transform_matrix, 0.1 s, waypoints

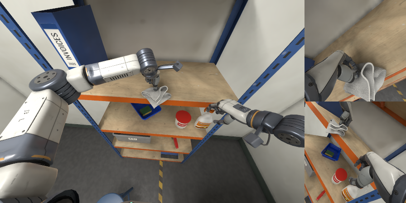R 400 -241 1287, 30 17 -94, 82 46 35, 25, tips 15 19 124, 15 75 125, 6 43 74, -10 40 66, -21 39 59. L 529 23 1320, 0 -6 -100, -100 1 0, 0, tips 16 -36 123, 16 -56 123, 6 -44 72, -10 -40 64, -21 -39 57. Camera 118 7 1666, 67 6 -74, 8 -100 0
right matrix: -0.494 0.815 0.302 0.400 0.869 0.464 0.171 -0.241 -0.001 0.347 -0.938 1.287; gripper: 0.025; thumb: 0.015 0.019 0.124; index: 0.015 0.075 0.125; middle: 0.006 0.043 0.074; ring: -0.010 0.040 0.066; little: -0.021 0.039 0.059
left matrix: -0.011 -1.000 0.003 0.529 -0.998 0.011 -0.057 0.023 0.057 -0.004 -0.998 1.320; gripper: 0.000; thumb: 0.016 -0.036 0.123; index: 0.016 -0.056 0.123; middle: 0.006 -0.044 0.072; ring: -0.010 -0.040 0.064; little: -0.021 -0.039 0.057

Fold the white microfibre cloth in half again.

right matrix: -0.493 0.818 0.295 0.400 0.870 0.463 0.171 -0.241 0.004 0.341 -0.940 1.286; index: 0.015 0.074 0.126
left matrix: -0.011 -1.000 0.005 0.533 -0.998 0.010 -0.056 0.024 0.056 -0.005 -0.998 1.317; thumb: 0.016 -0.036 0.124; index: 0.015 -0.059 0.125; middle: 0.006 -0.044 0.069; ring: -0.010 -0.041 0.061; little: -0.021 -0.040 0.056
